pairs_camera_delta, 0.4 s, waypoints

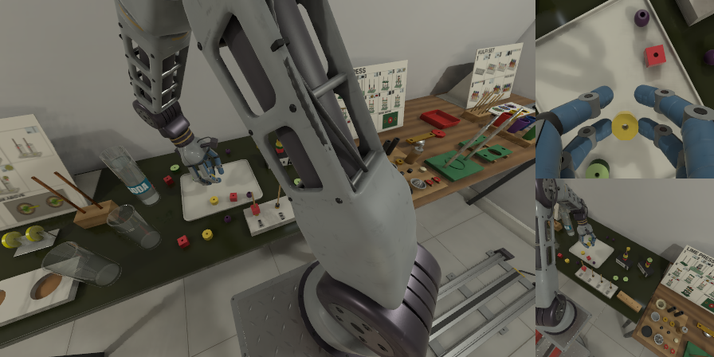R -181 -9 605, 34 65 68, -9 75 -66, 19, tips 18 -18 147, 18 17 147, -18 19 147, -18 -20 147. Base. Head -21 48. Camera 519, 0 -66 -75

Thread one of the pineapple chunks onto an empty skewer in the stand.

position x=+67 y=-9 z=-52 rotation rx=+0.0 ry=-0.9 rz=-1.0 thumb thumb_x=+0 thumb_y=+0 thumb_z=+0 index index_x=+0 index_y=+0 index_z=+0 middle middle_x=+0 middle_y=-5 middle_z=-1 ring ring_x=+0 ring_y=+5 ring_z=-1 | base forward=+0 left=+0 turn_left=+0.0
